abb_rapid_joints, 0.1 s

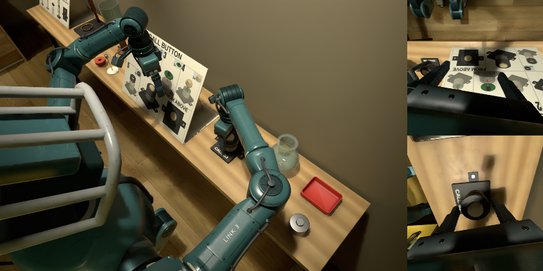R joints 89 -2 -89 64 -92 91 -35, 499 66 56, 0 0 -100, 98 19 0, 74. L joints 101 64 -71 109 106 -116 39, 386 309 234, 0 0 -100, 18 98 0, 110. Torso joints 254. Base. Camera 130 -321 817, 33 49 -81, 76 -64 -8
T_ROB_R: MoveAbsJ [88.6,-1.7,-88.7,64.3,-91.7,90.5,-35.3], vmax, fine, tool0;
T_ROB_R: g_MoveTo 74.0;
T_ROB_L: MoveAbsJ [101.4,64.1,-70.5,109.2,105.7,-115.9,39.4], vmax, fine, tool0;
T_ROB_L: g_MoveTo 110.0;
Set_torso [253.9];
Set_base [0.0,0.0,0.0];

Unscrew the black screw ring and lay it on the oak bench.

T_ROB_R: g_MoveTo 48.0;
Set_base [0.0,0.1,0.0];
